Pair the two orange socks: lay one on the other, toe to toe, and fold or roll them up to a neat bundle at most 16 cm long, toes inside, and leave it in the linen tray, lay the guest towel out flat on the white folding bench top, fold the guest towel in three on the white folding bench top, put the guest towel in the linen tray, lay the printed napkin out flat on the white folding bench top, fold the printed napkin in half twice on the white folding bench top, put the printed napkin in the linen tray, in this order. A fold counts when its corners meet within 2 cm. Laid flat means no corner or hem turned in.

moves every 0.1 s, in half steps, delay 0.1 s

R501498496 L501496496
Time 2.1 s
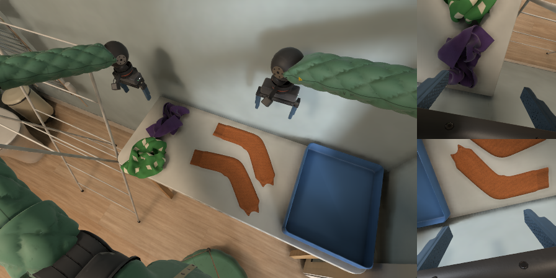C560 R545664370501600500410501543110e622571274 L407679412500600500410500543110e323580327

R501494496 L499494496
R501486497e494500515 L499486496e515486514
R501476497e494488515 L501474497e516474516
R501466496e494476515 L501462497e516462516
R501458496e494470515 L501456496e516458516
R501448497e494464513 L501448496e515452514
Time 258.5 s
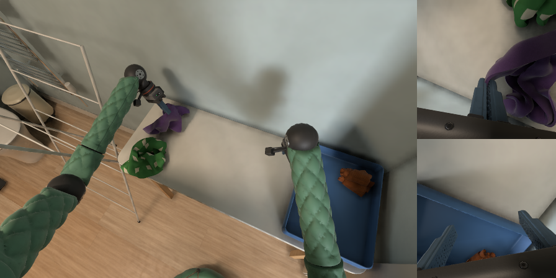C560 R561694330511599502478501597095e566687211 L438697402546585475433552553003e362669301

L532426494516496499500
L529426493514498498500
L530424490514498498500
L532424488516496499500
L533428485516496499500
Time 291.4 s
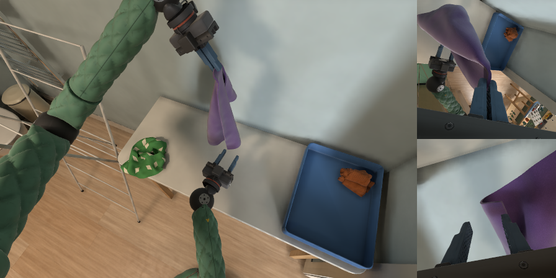C560 R507697346553507585415501553045e497705174 L498603363551582473579443478003e374627336

hold
hold
hold
hold
hold
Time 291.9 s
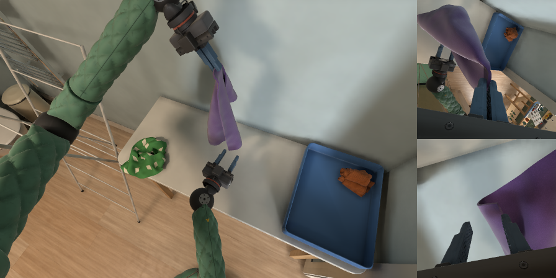C560 R507697346553507585415501553045e497705174 L498603363551582473579443478003e374627336

hold
hold
hold
hold
hold
hold
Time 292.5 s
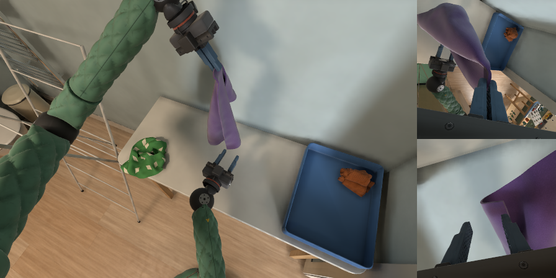C560 R507697346553507585415501553045e497705174 L498603363551582473579443478003e374627336

hold
hold
hold
hold
hold
hold
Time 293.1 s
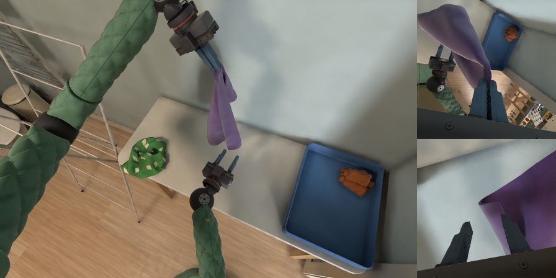C560 R507697346553507585415501553045e497705174 L498603363551582473579443478003e374627336

hold
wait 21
Re529502518
Re551504521
Re558502523
R500498500500502500503e545500527
